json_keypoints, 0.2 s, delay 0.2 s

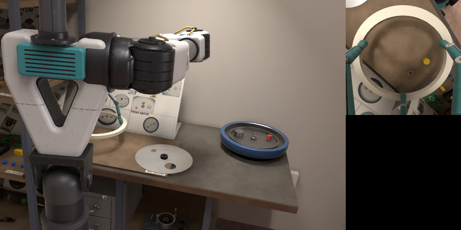R 467 28 93, 0 0 -100, -16 99 0, 175, tips 0 -98 199, 84 48 199, -84 49 198. Base. Camera -708 -255 633, 92 -1 -38, 2 -100 8
{"arm": {"points": [466.6, 27.6, 212.8, 481.8, -68.3, 92.5, 451.5, 124.2, 93.1], "thumb": [0.0, -97.8, 198.5], "index": [83.8, 47.8, 198.7], "middle": [-84.4, 48.6, 198.3]}, "base": [0.0, 0.0, 0.000]}

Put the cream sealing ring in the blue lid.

{"arm": {"points": [478.7, -80.6, 226.6, 482.7, -178.2, 106.8, 475.3, 16.6, 106.4], "thumb": [0.0, -117.2, 189.4], "index": [106.3, 64.4, 185.7], "middle": [-102.9, 61.1, 188.3]}, "base": [0.0, 0.1, 0.000]}
